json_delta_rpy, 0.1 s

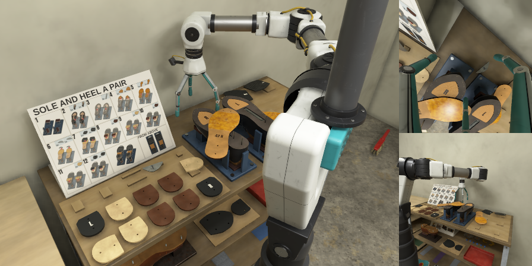R 514 -362 125, -1 0 -100, -25 -97 0, 160, tips 0 -87 199, 75 43 200, -74 43 200. Base. Camera -67 510 823, 42 -66 -62, -84 -54 0

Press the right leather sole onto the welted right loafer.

{"arm": {"position": {"x": -1.4, "y": 0.1, "z": 0.2}}}
